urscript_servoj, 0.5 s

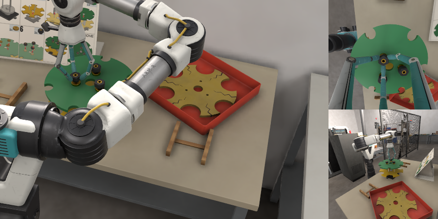R joints 109 34 -90 105 -77 95 -74, 458 -52 204, 0 0 -100, 82 -57 0, 25, tips 0 -18 198, 17 10 199, -16 10 199. Torso joints 290. Base. Camera -632 -438 1140, 73 6 -68, 14 -99 7
servoj([1.9004, 0.6015, -1.5632, 1.8277, -1.3455, 1.6635, -1.2991])
rq_move(218)
set_thumb([0.000, -0.018, 0.198])
set_index([0.017, 0.010, 0.199])
set_middle([-0.016, 0.010, 0.199])
set_torso([0.290])
set_base([0.000, 0.000, 0.0000])

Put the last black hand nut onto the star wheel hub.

servoj([1.9662, 0.6086, -1.6521, 1.8351, -1.3072, 1.5963, -0.0138])
rq_move(239)
set_thumb([0.000, -0.001, 0.193])
set_index([-0.008, -0.003, 0.189])
set_middle([0.008, -0.004, 0.188])
set_torso([0.291])
set_base([0.000, 0.000, -0.0001])
